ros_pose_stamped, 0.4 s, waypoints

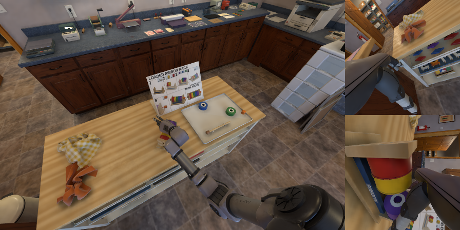R 589 -347 60, 43 -63 -64, 82 57 -1, 96, tips 12 -24 117, 25 98 126, 5 99 126, -20 145 97, -44 122 86. L 352 400 64, 0 0 -100, -100 0 0, 96, tips 15 12 123, 26 -105 124, 5 -106 125, -16 -106 122, -40 -102 103. Base. Head -42 52. Camera 216 -50 786, 46 -41 -79, -67 -74 0
right_pose: {position: {x: 0.5889, y: -0.3473, z: 0.0604}, orientation: {x: 0.419, y: 0.804, z: -0.199, w: 0.372}}
right_gripper: {position: 0.0960}
right_thumb: {thumb_x: 0.0116, thumb_y: -0.0236, thumb_z: 0.1174}
right_index: {index_x: 0.0252, index_y: 0.0981, index_z: 0.1261}
right_middle: {middle_x: 0.0050, middle_y: 0.0991, middle_z: 0.1259}
right_ring: {ring_x: -0.0201, ring_y: 0.1448, ring_z: 0.0972}
right_little: {little_x: -0.0442, little_y: 0.1218, little_z: 0.0856}
left_pose: {position: {x: 0.3520, y: 0.3999, z: 0.0644}, orientation: {x: 0.707, y: -0.707, z: 0.000, w: 0.000}}
left_gripper: {position: 0.0960}
left_thumb: {thumb_x: 0.0150, thumb_y: 0.0120, thumb_z: 0.1231}
left_index: {index_x: 0.0259, index_y: -0.1054, index_z: 0.1244}
left_middle: {middle_x: 0.0050, middle_y: -0.1062, middle_z: 0.1253}
left_ring: {ring_x: -0.0161, ring_y: -0.1063, ring_z: 0.1217}
left_little: {little_x: -0.0397, little_y: -0.1020, little_z: 0.1032}
base: {forward: 0.0000, left: 0.0000, turn_left: 0.000}
head: {pan: -0.733, tilt: 0.908}

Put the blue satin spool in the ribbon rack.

right_pose: {position: {x: 0.5886, y: -0.3477, z: 0.0624}, orientation: {x: 0.419, y: 0.804, z: -0.199, w: 0.372}}
right_thumb: {thumb_x: 0.0115, thumb_y: -0.0233, thumb_z: 0.1177}
right_index: {index_x: 0.0251, index_y: 0.0992, index_z: 0.1251}
right_middle: {middle_x: 0.0050, middle_y: 0.0996, middle_z: 0.1258}
right_ring: {ring_x: -0.0204, ring_y: 0.1456, ring_z: 0.0963}
right_little: {little_x: -0.0444, little_y: 0.1216, little_z: 0.0854}
base: {forward: 0.0000, left: 0.0002, turn_left: 0.000}
